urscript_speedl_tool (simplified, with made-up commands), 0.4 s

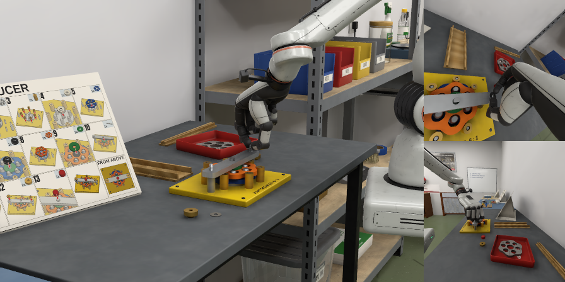R 101 432 1681, 0 100 0, -43 0 90, 4, tips 25 48 155, 25 84 157, 9 62 94, -14 60 84, -31 58 76. Base. Camera 501, 0 24 97, 100 0 0

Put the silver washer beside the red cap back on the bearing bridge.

speedl(in_tool([-0.001, 0.000, 0.017, 0.00, 0.00, 0.00]), a=5)
rq_move(255)
set_thumb([0.000, 0.000, 0.000])
set_index([0.002, -0.003, -0.002])
set_middle([0.000, 0.002, -0.005])
set_ring([0.000, 0.000, -0.006])
set_little([0.001, 0.002, -0.003])
set_base([0.000, 0.000, 0.000])
